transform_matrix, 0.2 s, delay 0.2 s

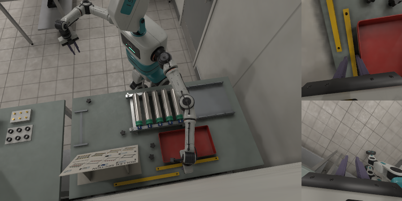R 419 -390 1018, -1 0 -100, -99 11 1, 30. L 342 770 876, 1 3 -100, -50 -86 -4, 34. Base. Camera 579 741 2127, -27 -34 -90, -77 64 -1
right matrix: -0.107 -0.994 -0.007 0.419 -0.994 0.107 0.000 -0.390 0.001 0.007 -1.000 1.018; gripper: 0.030
left matrix: 0.863 -0.504 0.013 0.342 -0.504 -0.863 0.035 0.770 -0.006 -0.037 -0.999 0.876; gripper: 0.034
base: 0.000 0.000 0.000

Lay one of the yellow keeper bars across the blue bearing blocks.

left matrix: 0.863 -0.505 0.014 0.343 -0.505 -0.863 0.035 0.773 -0.006 -0.038 -0.999 0.867
